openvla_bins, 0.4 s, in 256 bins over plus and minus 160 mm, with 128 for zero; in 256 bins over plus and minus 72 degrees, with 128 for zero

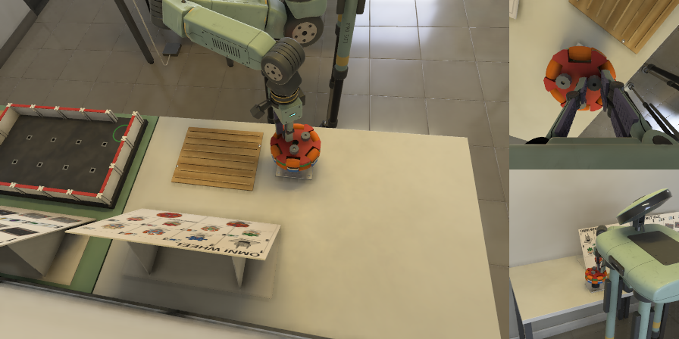R 86 -103 844, 12 47 87, -38 -79 48, 22. Base. Camera 838, -12 -47 -88

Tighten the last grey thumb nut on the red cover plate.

128 128 128 135 156 181 0 128 128 128
